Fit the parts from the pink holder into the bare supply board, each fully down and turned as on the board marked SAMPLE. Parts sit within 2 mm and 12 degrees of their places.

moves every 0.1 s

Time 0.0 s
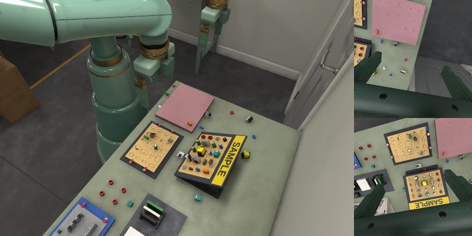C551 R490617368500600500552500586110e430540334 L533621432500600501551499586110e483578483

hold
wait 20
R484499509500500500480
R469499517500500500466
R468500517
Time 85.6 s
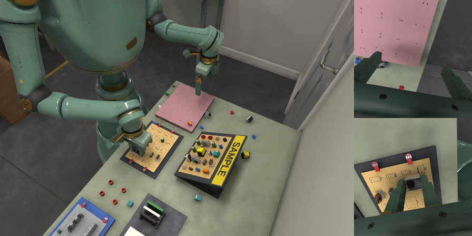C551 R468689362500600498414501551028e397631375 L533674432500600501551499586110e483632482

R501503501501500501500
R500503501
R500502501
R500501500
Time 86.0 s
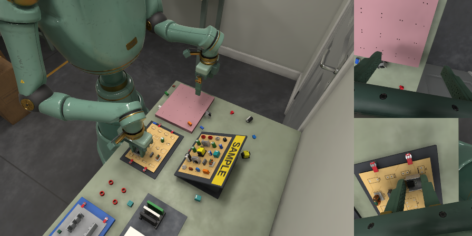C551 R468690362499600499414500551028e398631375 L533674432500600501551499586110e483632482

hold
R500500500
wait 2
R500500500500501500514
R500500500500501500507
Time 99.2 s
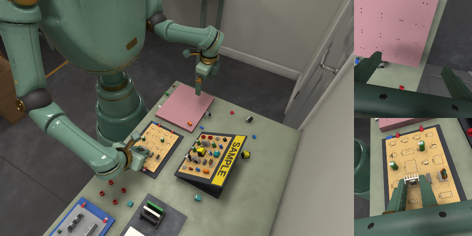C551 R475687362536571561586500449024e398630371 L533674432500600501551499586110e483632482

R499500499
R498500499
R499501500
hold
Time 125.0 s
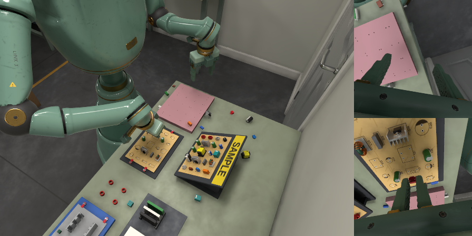C551 R484683380517595526416501554013e410608338 L531673445500600500591500542070e484633498

R503499505485500509500 L498498512500517500500
R502499504486500510500 L498499512500517500493
R502500504486499510500 L498500513501516500500
R502500505485499509500 L498500513500517500494
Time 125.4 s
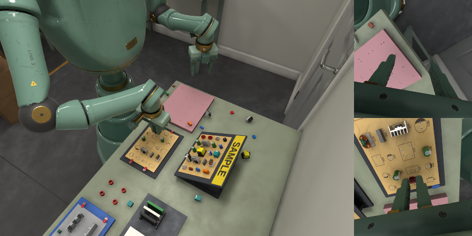C551 R485683381503600505415500553013e421611342 L530672451501600500599499517057e486633505

R502500506485500509500 L498499513500517500500
R502500506485500509500 L497498513500517500493
R502500505485499510500 L497499513500517500500
R502500504485500510500 L498499513500517500493
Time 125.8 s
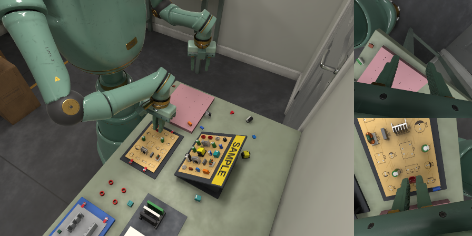C551 R486684384490598482415500553013e434613349 L529672457501600500600499491043e488632513

R501500505485500509500 L498499513500516500500
R501500505485499509500 L498499513500517501494
R501501505486500509500 L498499513500517501500
R502501505486500509500 L498499513500516500495
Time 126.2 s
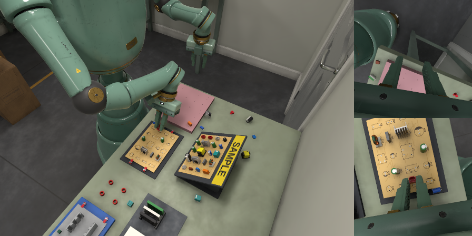C551 R487684386477589462415500553013e446614359 L528671462500600500594499466032e490630521

R501500505485499509500 L498499511500514500500
R501500505485499509500 L498499510500512500500
R502500505485500509500 L499499507500509500500
R502501505486500508500 L499499504500506500500
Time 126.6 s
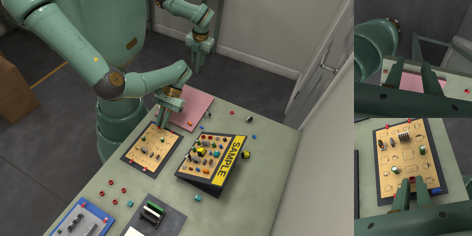C551 R487685388465574443415500552013e456615373 L528671466501600500587499450032e491627527

R501507503492500505500 L499499502500503500500
R500513501 L499500501500501500503
R499509500
R499503500500499499500 L500500500500500500495
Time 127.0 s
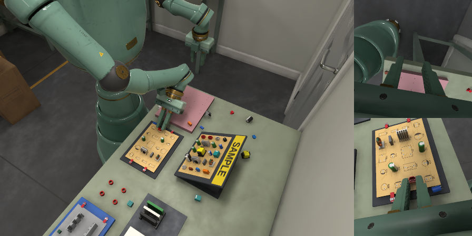C551 R487688388463570439414500552013e458615381 L528671466501600500586499449035e491627528

hold
hold
L500499500
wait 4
R500500499
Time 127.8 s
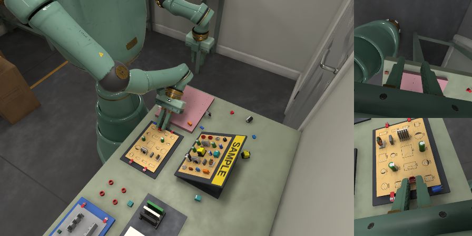C551 R487688388464571439414500551013e458616381 L528671466501600499586499449030e491627528

hold
R500500499
hold
R500500500
hold
R500500500
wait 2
R499500501
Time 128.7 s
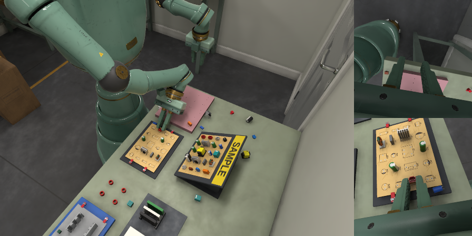C551 R488689388464570439414500551013e458616381 L528671466501600499586499449030e491627528

hold
hold
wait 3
R500501500
hold
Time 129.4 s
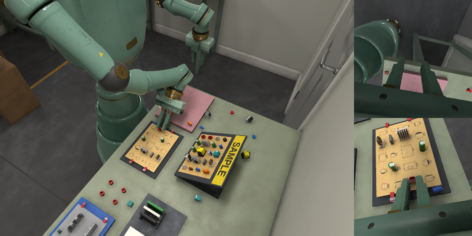C551 R488689388464570439414500551013e458616381 L528671466501600499586499449030e491627528

R499501500
R500501500
R500501500
hold
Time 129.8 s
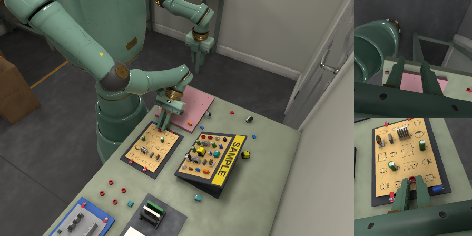C551 R487689388464570439414500551013e458616382 L528671466501600499586499449030e491627528

hold
R500499500500500500505
hold
R500500500
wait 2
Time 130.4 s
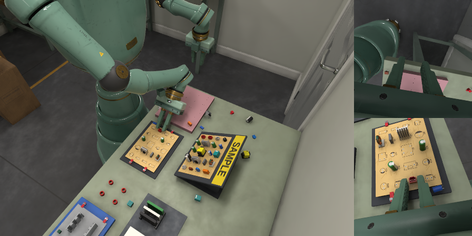C551 R488689388464570439414500551018e458616382 L528671466501600499586499449030e491627528

hold
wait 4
R500489502500500500505
R500481504501500499504e505492485
R497487505507499497500e499494476
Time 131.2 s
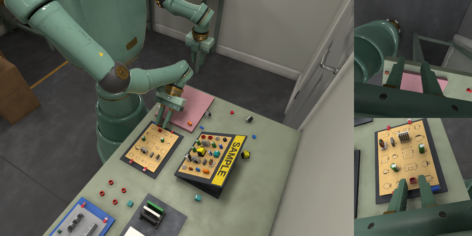C551 R488685389465572440414501551022e458614379 L528671466501600499586499449030e491627528

R493497505512498495500
R491501506515498493500
R491501507515498492503
R491501506515498492500
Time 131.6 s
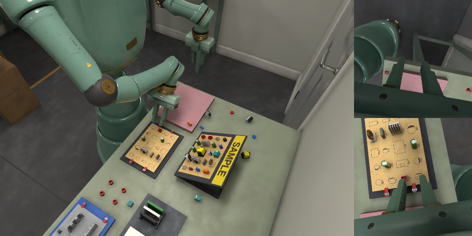C551 R484685392476587457412500548025e451615367 L528671466501600499586499449030e491627528

R492502506515497493500 L500500500
R491502507515497493500
R491501508515497492500
R491501508515497492500
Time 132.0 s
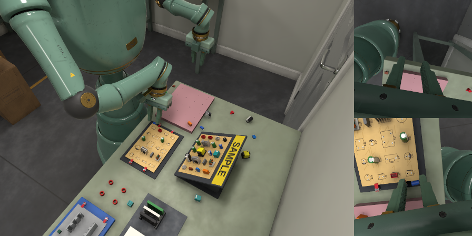C551 R480685395489597477410500543025e440616357 L528671466501600499586499449030e491627528

R491502508515498493505
R494509509516499493500
R497514510516500493500
R499510507510500495500
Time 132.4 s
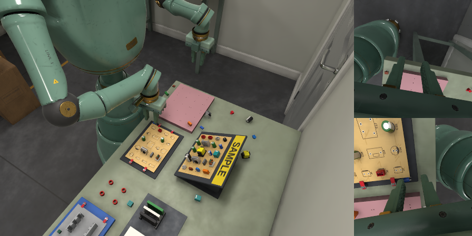C551 R478689399499600499409500542030e429617351 L528671466501600499586499449030e491627528

hold
hold
R500500500500500500503
hold
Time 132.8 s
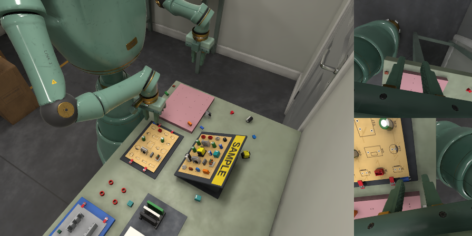C551 R478690399500600500409500542033e428617351 L528671466501600499586499449030e491627528

R499500500500500500497
hold
hold
hold
R501501500
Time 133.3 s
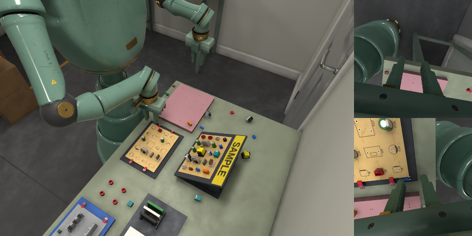C551 R478690399500600500409500542029e428617351 L528671466501600499586499449030e491627528

R501502499
R501502499
R500502500500500500503
hold
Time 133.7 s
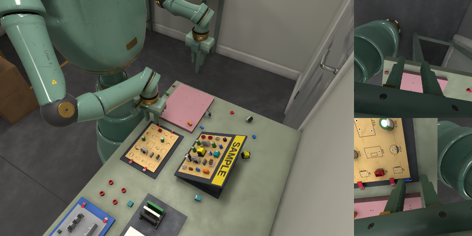C551 R479691399500600500409500542030e428617351 L528671466501600499586499449030e491627528

R500501500500500500497
R499500500
R498501501
R497501501
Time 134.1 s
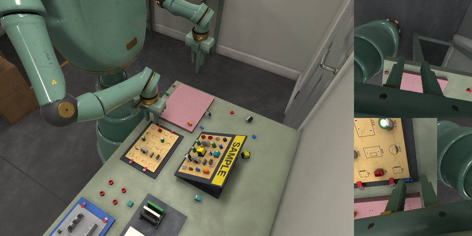C551 R479691399500600500409500542027e428617351 L528671466501600499586499449030e491627528

R496500502
hold
R498500501
R497501501
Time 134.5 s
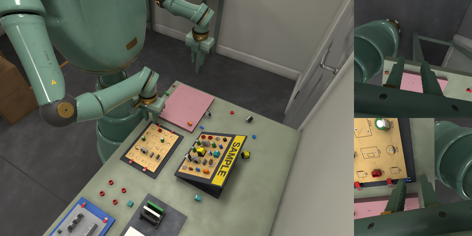C551 R477691400500600500409500542027e427617351 L528671466501600499586499449030e491627528

R497500502
hold
R499498500
R501497499
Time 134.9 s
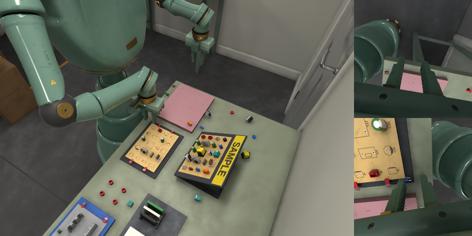C551 R477690400500600500409500542027e427617351 L528671466501600499586499449030e491627528

R503497498
R505498498
R506498498
R504499499
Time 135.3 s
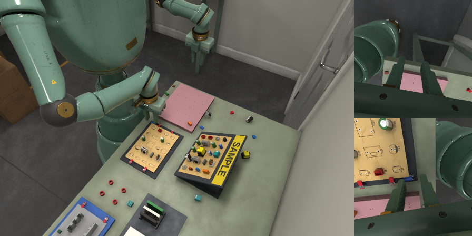C551 R479689399500600500409500542027e428617351 L528671466501600499586499449030e491627528

hold
hold
R501502500500501500503
R503504500500502500500
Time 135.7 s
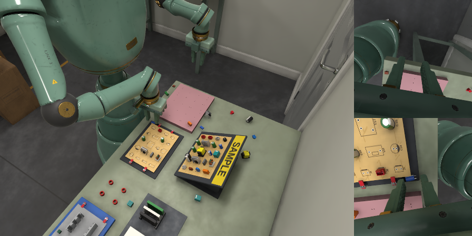C551 R479690399500600500410500543030e428617351 L528671466501600499586499449030e491627528

R503505501
R501506501500500500497
R500505500
R500504499
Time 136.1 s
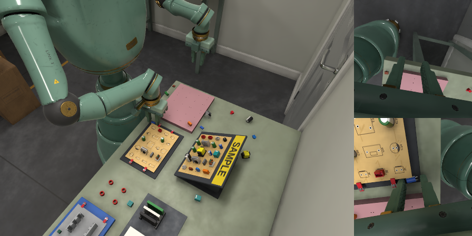C551 R480692399500600500410500543027e429618352 L528671466501600499586499449030e491627528

R500502500
hold
hold
R500500500500500500503
hold
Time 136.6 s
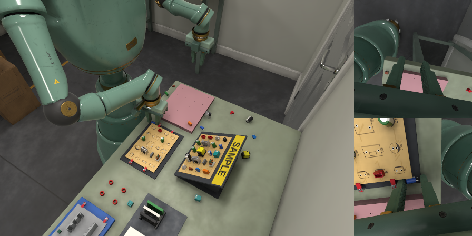C551 R480693399500600500410500543030e429618352 L528671466501600499586499449030e491627528

hold
R500500500500500500497
hold
R499500500500500500497
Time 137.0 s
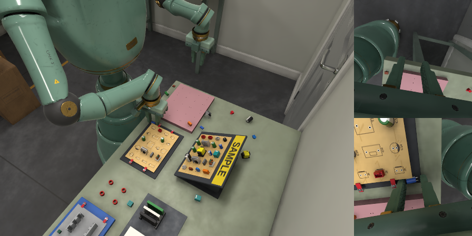C551 R480693399500600500410500543024e429618352 L528671466501600499586499449030e491627528

hold
R500500500500500500497
hold
R500500500500500500497
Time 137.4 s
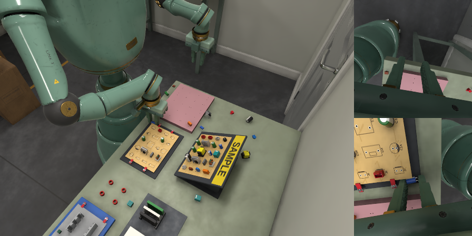C551 R480693399500600500410500543020e429618352 L528671466501600499586499449030e491627528

hold
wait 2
R500499501
R499496502
R500484503
